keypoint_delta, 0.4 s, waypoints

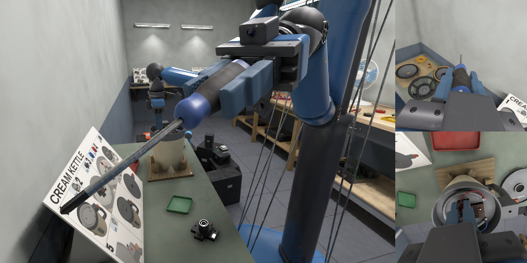R -165 291 854, 0 100 0, -24 0 97, 11. L 15 38 199, -63 31 -71, -75 0 67, 33. Base. Camera 507, 0 35 94, 100 -1 0

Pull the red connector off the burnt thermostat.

R496500499497501510505501490 L500500500525500478476499522 B500500500
